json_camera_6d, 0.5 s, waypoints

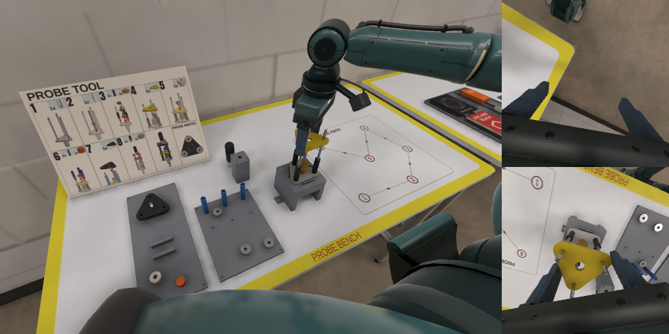R 132 -63 540, 0 70 71, -54 60 -59, 76. L -433 278 266, 0 70 72, -74 49 -47, 110. Base. Head -26 46. Camera 1352, 0 -70 -72
{"right": {"position": [0.132, -0.063, 0.540], "rotation": [0.842, 0.384, -0.378, -0.539, 0.602, -0.589], "gripper": 0.076}, "left": {"position": [-0.433, 0.278, 0.266], "rotation": [0.677, 0.526, -0.515, -0.736, 0.488, -0.469], "gripper": 0.110}, "base": [0.000, 0.000, 0.000], "head": [-0.450, 0.798]}

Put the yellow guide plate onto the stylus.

{"right": {"position": [0.132, -0.054, 0.550], "rotation": [0.842, 0.385, -0.378, -0.539, 0.602, -0.589], "gripper": 0.066}, "left": {"position": [-0.433, 0.278, 0.266], "rotation": [0.677, 0.526, -0.515, -0.736, 0.488, -0.469], "gripper": 0.110}, "base": [0.000, 0.000, 0.000], "head": [-0.450, 0.798]}
